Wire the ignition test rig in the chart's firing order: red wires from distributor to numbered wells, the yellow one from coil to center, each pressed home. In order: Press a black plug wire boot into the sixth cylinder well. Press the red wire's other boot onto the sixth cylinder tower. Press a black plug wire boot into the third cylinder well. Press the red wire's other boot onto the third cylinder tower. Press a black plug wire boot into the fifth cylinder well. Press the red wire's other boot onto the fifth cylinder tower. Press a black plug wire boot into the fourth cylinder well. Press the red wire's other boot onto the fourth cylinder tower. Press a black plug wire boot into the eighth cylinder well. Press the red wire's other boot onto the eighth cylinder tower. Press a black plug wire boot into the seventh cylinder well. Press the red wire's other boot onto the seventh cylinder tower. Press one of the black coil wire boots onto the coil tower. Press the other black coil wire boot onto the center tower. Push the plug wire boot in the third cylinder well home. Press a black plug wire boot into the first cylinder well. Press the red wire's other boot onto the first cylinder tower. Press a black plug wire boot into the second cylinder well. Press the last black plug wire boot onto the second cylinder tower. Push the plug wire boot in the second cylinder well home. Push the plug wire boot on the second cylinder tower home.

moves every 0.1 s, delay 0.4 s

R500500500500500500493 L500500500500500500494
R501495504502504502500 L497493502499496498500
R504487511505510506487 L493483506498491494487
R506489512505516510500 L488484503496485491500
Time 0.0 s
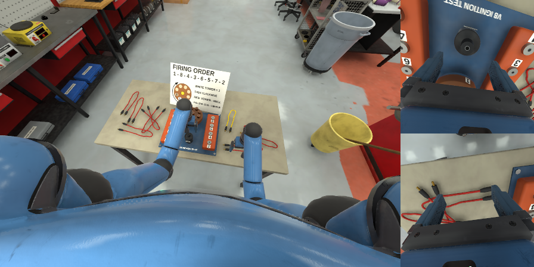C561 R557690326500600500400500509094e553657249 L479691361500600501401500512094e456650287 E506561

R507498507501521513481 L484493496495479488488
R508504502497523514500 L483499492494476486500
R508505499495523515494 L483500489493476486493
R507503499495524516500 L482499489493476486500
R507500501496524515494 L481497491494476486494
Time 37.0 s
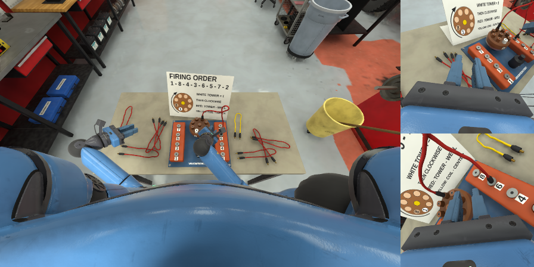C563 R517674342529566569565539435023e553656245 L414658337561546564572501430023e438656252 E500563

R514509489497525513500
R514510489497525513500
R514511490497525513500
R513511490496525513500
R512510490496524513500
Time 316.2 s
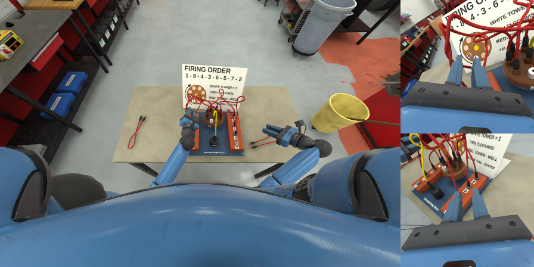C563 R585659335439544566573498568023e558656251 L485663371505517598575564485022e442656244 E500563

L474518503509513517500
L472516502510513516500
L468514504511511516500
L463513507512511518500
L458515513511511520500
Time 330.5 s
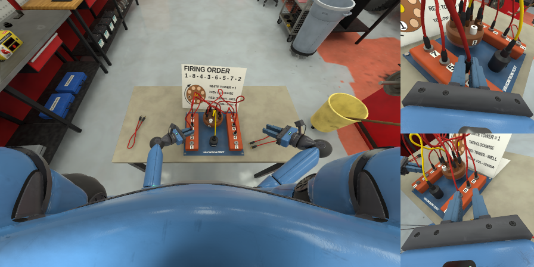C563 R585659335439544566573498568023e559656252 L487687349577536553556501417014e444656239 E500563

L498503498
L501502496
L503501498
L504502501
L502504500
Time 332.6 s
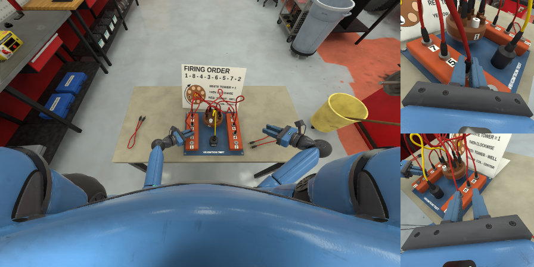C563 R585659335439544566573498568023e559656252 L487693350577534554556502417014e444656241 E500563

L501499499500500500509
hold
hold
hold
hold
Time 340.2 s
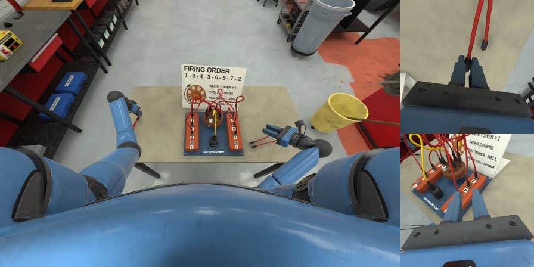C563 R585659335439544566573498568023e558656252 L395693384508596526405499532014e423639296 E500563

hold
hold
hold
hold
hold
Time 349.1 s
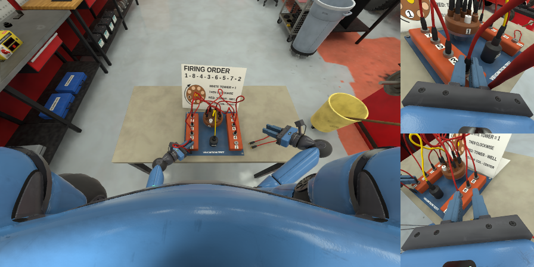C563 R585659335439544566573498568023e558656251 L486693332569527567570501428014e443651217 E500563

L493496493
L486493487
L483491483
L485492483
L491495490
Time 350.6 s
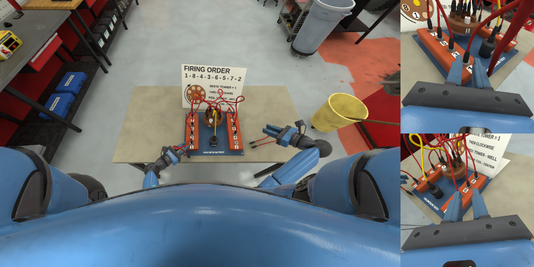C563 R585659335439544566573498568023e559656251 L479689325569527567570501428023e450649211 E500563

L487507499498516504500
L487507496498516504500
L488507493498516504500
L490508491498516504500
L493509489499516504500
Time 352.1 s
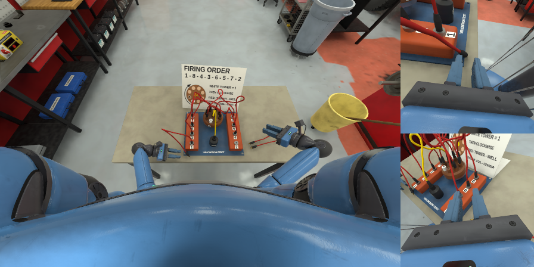C563 R585659335439544566573498568023e559656251 L468702314590544498495506400023e446656244 E500563

hold
hold
hold
hold
hold
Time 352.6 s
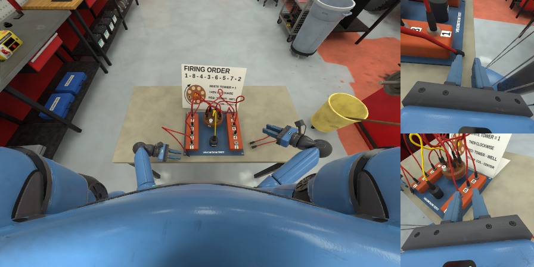C563 R585659335439544566573498568023e559656251 L469702313590544496492506400023e445656245 E500563

hold
hold
L501495495509506502500
L503491490517513504500
L504494486520516505500
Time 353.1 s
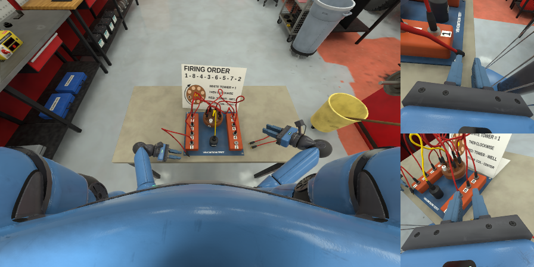C563 R585659335439544566573498568023e559656251 L469702313590544496493506400023e445656245 E500563

L504498485522517505500
L503500485522518505500
L502502485521519504500
L502503486520519504500
L502503486520519504500
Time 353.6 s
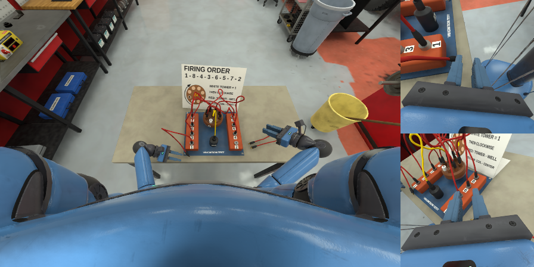C563 R585659335439544566573498568023e559656251 L470700308586551491473529408023e446656241 E500563

L501503485520520503500
L500502484519521503500
L500501484518521503500
L500501485518522503500
L500500485518522503500
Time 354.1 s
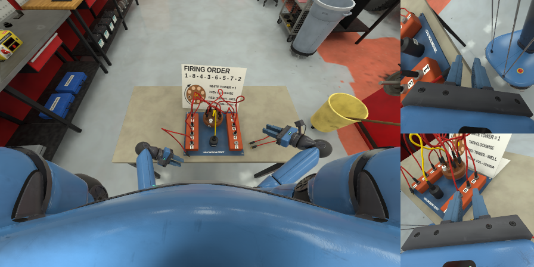C563 R585659335439544566573498568023e559656251 L471702300577562484442557442023e448656235 E500563

L499499485518522502500
L499499486517523502500
L499499488517523502500
L498499489517523502500
L497500490516523503500
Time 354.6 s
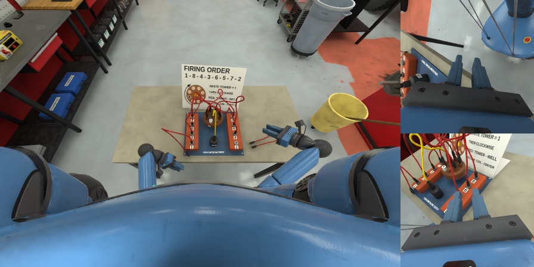C563 R585659335439544566573498568023e559656251 L471702292565573479425565493023e448654228 E500563

L496501492516523503500
L496501494516523502500
L495501496516523502500
L494503498517523503500
L493504500517523503500
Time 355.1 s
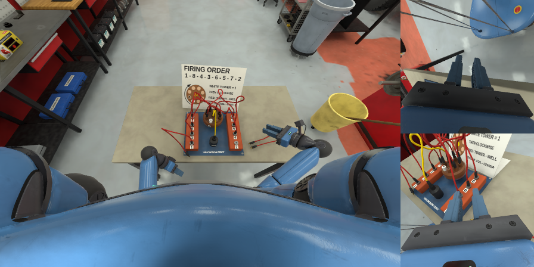C563 R585659335439544566573498568023e559656251 L469702286551583478431555547023e447652221 E500563

L493503503516523503500
L493503506516523503500
L494503508517523503500
L495503509517523503500
L496502510516523503500
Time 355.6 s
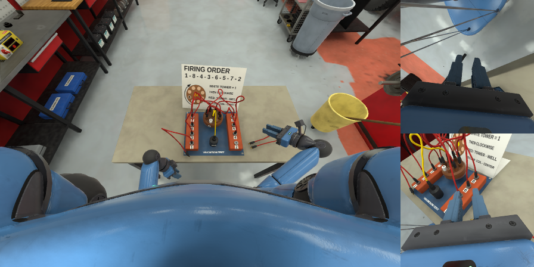C563 R585659335439544566573498568023e559656252 L466704285539591486460531586023e444650214 E500563

L496500511516523503500
L497499512516523503500
L499498512516524503500
L501496512516524503500
L502494512516523504500
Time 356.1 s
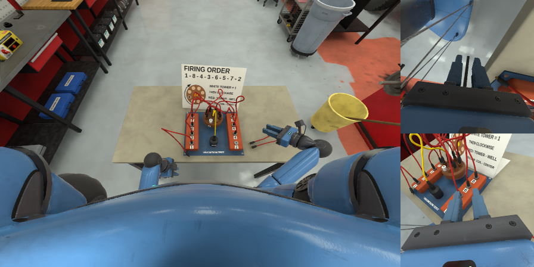C563 R585659335439544566573498568023e559656251 L463705290531595500502500600023e442649211 E500563

L503493513515523504500
L505492513515524503500
L506491513516524503500
L508490513516523504500
L509490513516523504500
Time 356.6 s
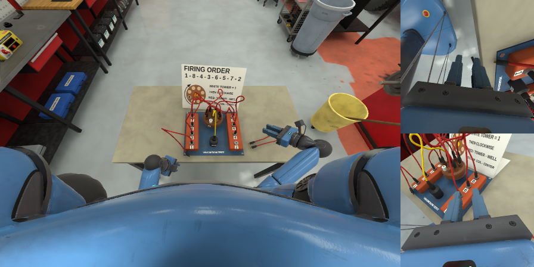C563 R585659335439544566573498568023e559656251 L464703297528595516546473584023e440647208 E500563

L510490513517523504500
L512491514517522504500
L514498515515519504500
L514505515512515503500
L509505509507509502500
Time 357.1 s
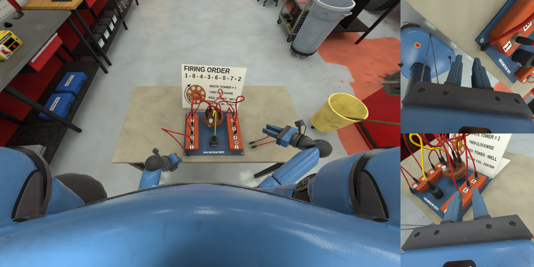C563 R585659335439544566573498568023e559656251 L468698305532590530579457544023e438647207 E500563

L503501503
hold
hold
hold
L500500500
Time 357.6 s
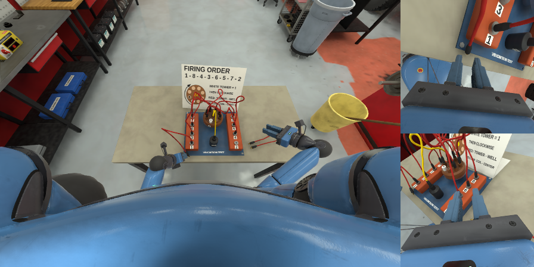C563 R585659335439544566573498568023e559656251 L474698311536584539589456511023e435647209 E500563

L502505505
L505513515500499500500
L507515517
L506513511
L504511506
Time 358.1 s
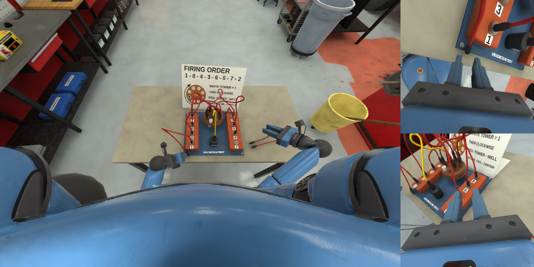C563 R585659335439544566573498568023e559656252 L474698311537584539589456511023e435647209 E500563

L503509504
L502507503
L502504503
L501502502
hold
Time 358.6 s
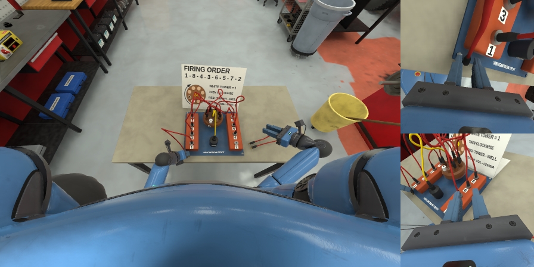C563 R585659335440544566573498568023e558656251 L477705317536584540589456512023e436650215 E500563

L500500500
L500500500500500500477
hold
hold
hold
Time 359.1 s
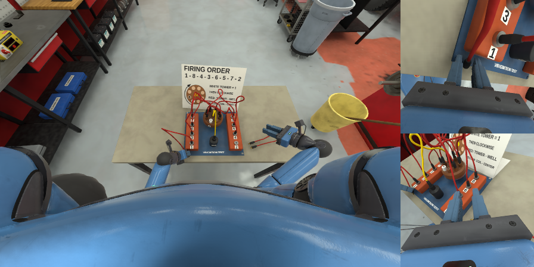C563 R585659335439544566573498568023e559656251 L478707318536584540589456512023e436651217 E500563

L500498500
L500487500
L500474499
L500460499
L500453500
L500469501
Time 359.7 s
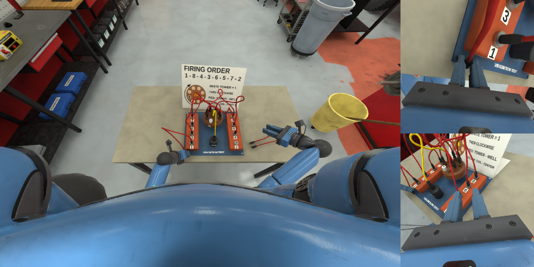C563 R585659335439544566573498568023e559656251 L478707319536584540589456512014e436651217 E500563

L500490501
hold
L500500500
hold
hold
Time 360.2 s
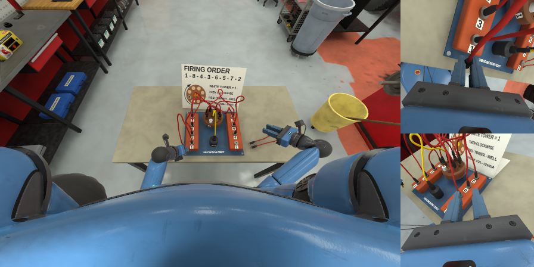C563 R585659335439544566573498568023e558656252 L478688318536584540589456512014e436651218 E500563

hold
hold
hold
hold
hold
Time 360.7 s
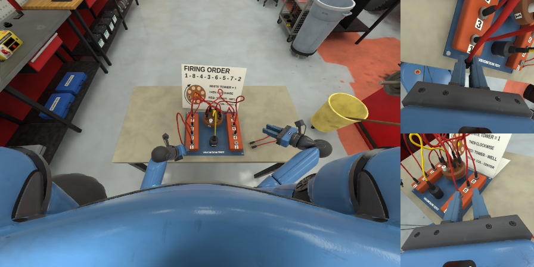C563 R585659335439544566573498568023e559656252 L478688318536584540589456512014e436651218 E500563

L507490492499503500500
L517482486499506500500
L530485488502512501500
L542491496505517502500
L547490511509517503500
L546486527513514503500
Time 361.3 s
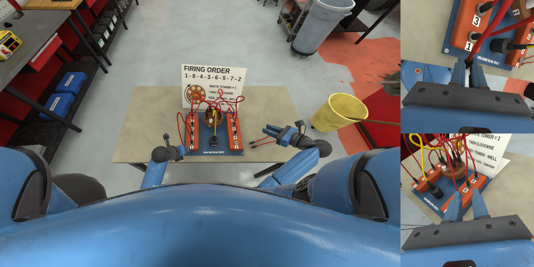C563 R585659335439544566573498568023e559656251 L480685316537585538589456510014e435651218 E500563

L537485541515510503500
L525485550516506504500
L507487554516502506500
L493488556516500508500
L493486551518501511500
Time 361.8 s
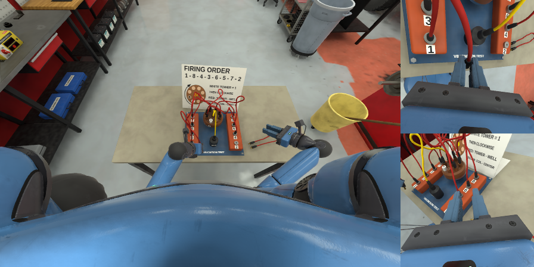C563 R585659335440544566573498568023e559656251 L503678322543581541590463479014e434654231 E500563

L502485545518502514500
L517495540515503512500
L527508537510504508500
L523514530505503505500
L513514523502502502500
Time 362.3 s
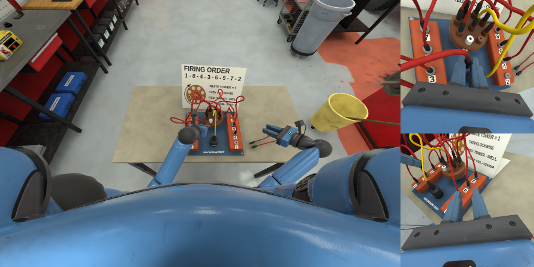C563 R585659335440544566573498568023e559656251 L506671350534571562593486466014e444656248 E500563

L505509513
hold
hold
hold
hold
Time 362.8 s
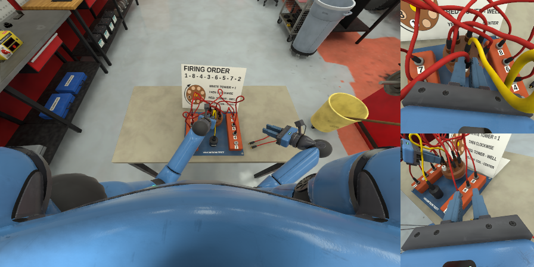C563 R585659335439544566573498568023e558656251 L516676366529565570592501460014e453655260 E500563

L501506501
L501511502
L498508500
L496502498
L499500497
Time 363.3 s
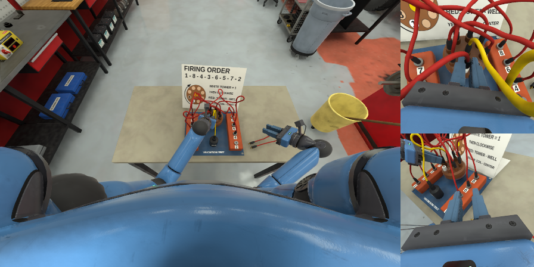C563 R585659335439544566573498568023e559656252 L516676367530565570592501460014e454655261 E500563

L502501497
L502502500
L501503503
L500505502
L499507498
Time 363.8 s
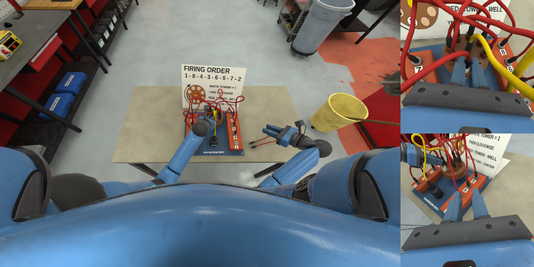C563 R585659335439544566573498568023e558656251 L516679366530565570592501460014e453655260 E500563

L499506498
hold
hold
L500503498
hold
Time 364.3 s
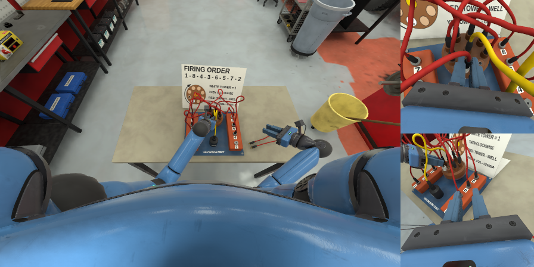C563 R585659335439544566573498568023e558656252 L516680367530564570592501460014e453655261 E500563

L500499498
L500495499
L500495500
L501496501
L501500502
L501504502
L500506501
